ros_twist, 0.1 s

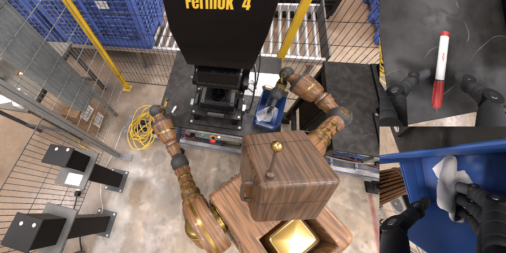R 384 -499 85, -25 43 -87, 50 -71 -50, 40, tips 0 -30 145, 23 28 146, 0 28 147, -23 28 147. L 775 41 29, 23 -39 -89, -85 -53 1, 40, tips 0 30 145, 23 -103 129, 0 -28 147, -23 -103 129. Camera 102 169 1161, 40 -14 -90, -54 -83 -11

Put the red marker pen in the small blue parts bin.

right_twist: {linear: {x: 0.000, y: 0.001, z: 0.000}, angular: {x: 0.00, y: 0.00, z: 0.00}}
right_gripper: {position: 0.041}
right_thumb: {thumb_x: 0.000, thumb_y: 0.000, thumb_z: 0.000}
right_index: {index_x: 0.000, index_y: 0.000, index_z: 0.000}
right_middle: {middle_x: 0.000, middle_y: 0.000, middle_z: 0.000}
right_ring: {ring_x: 0.000, ring_y: 0.000, ring_z: 0.000}
left_twist: {linear: {x: -0.004, y: 0.005, z: -0.041}, angular: {x: 0.00, y: 0.00, z: 0.00}}
left_gripper: {position: 0.040}
left_thumb: {thumb_x: 0.000, thumb_y: 0.000, thumb_z: 0.000}
left_index: {index_x: 0.000, index_y: 0.000, index_z: 0.000}
left_middle: {middle_x: 0.000, middle_y: 0.000, middle_z: 0.000}
left_ring: {ring_x: 0.000, ring_y: 0.000, ring_z: 0.000}
